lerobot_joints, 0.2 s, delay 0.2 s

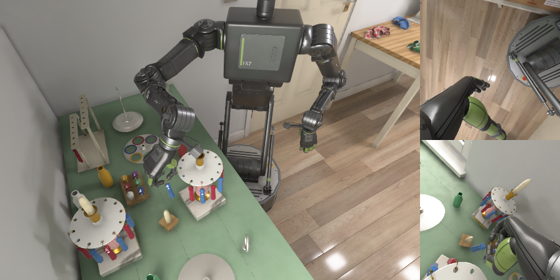R joints 76 33 -66 76 44 -99 79, 612 -265 984, -8 7 -99, 68 -72 -11, 3, tips 18 34 106, 18 59 109, 7 45 63, -10 43 56, -22 42 51. L joints -32 31 -13 126 15 -103 33, 85 268 698, -78 7 -62, -62 -19 76, 96, tips 15 12 123, 21 -106 124, 4 -106 125, -13 -107 122, -28 -104 102. Torso joints 428. Base. Camera 1026 -65 1630, -68 -10 -73, -13 99 -1
{"right_j1.pos": 76.5, "right_j2.pos": 33.4, "right_j3.pos": -65.9, "right_j4.pos": 76.3, "right_j5.pos": 43.7, "right_j6.pos": -99.3, "right_j7.pos": 79.0, "right_grip.pos": 3, "right_thumb_x.pos": 17.8, "right_thumb_y.pos": 33.5, "right_thumb_z.pos": 106.1, "right_index_x.pos": 18.1, "right_index_y.pos": 58.6, "right_index_z.pos": 108.6, "right_middle_x.pos": 6.6, "right_middle_y.pos": 45.1, "right_middle_z.pos": 62.8, "right_ring_x.pos": -10.3, "right_ring_y.pos": 42.7, "right_ring_z.pos": 56.0, "right_little_x.pos": -22.0, "right_little_y.pos": 41.8, "right_little_z.pos": 50.8, "left_j1.pos": -32.3, "left_j2.pos": 31.2, "left_j3.pos": -13.5, "left_j4.pos": 126.0, "left_j5.pos": 15.4, "left_j6.pos": -102.8, "left_j7.pos": 33.1, "left_grip.pos": 100, "left_thumb_x.pos": 15.1, "left_thumb_y.pos": 12.0, "left_thumb_z.pos": 123.1, "left_index_x.pos": 21.1, "left_index_y.pos": -105.7, "left_index_z.pos": 124.2, "left_middle_x.pos": 4.0, "left_middle_y.pos": -106.2, "left_middle_z.pos": 125.3, "left_ring_x.pos": -12.5, "left_ring_y.pos": -106.9, "left_ring_z.pos": 121.5, "left_little_x.pos": -28.1, "left_little_y.pos": -104.4, "left_little_z.pos": 102.2, "t1.pos": 427.8, "forward.pos": 0.0, "left.pos": 0.0, "turn_left.pos": 0.0}

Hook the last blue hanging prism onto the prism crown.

{"right_j1.pos": 75.2, "right_j2.pos": 32.3, "right_j3.pos": -66.0, "right_j4.pos": 78.5, "right_j5.pos": 43.1, "right_j6.pos": -100.4, "right_j7.pos": 81.5, "right_grip.pos": 0, "right_thumb_x.pos": 17.7, "right_thumb_y.pos": 36.8, "right_thumb_z.pos": 104.7, "right_index_x.pos": 19.0, "right_index_y.pos": 53.3, "right_index_z.pos": 105.5, "right_middle_x.pos": 6.7, "right_middle_y.pos": 44.3, "right_middle_z.pos": 63.3, "right_ring_x.pos": -10.7, "right_ring_y.pos": 42.2, "right_ring_z.pos": 55.8, "right_little_x.pos": -21.6, "right_little_y.pos": 41.8, "right_little_z.pos": 50.7, "left_j1.pos": -32.3, "left_j2.pos": 31.2, "left_j3.pos": -13.5, "left_j4.pos": 126.0, "left_j5.pos": 15.4, "left_j6.pos": -102.8, "left_j7.pos": 33.1, "left_grip.pos": 100, "left_thumb_x.pos": 15.1, "left_thumb_y.pos": 12.0, "left_thumb_z.pos": 123.1, "left_index_x.pos": 21.1, "left_index_y.pos": -105.6, "left_index_z.pos": 124.2, "left_middle_x.pos": 4.0, "left_middle_y.pos": -106.2, "left_middle_z.pos": 125.3, "left_ring_x.pos": -12.5, "left_ring_y.pos": -106.9, "left_ring_z.pos": 121.5, "left_little_x.pos": -28.1, "left_little_y.pos": -104.4, "left_little_z.pos": 102.2, "t1.pos": 427.8, "forward.pos": 0.0, "left.pos": 0.0, "turn_left.pos": 0.0}
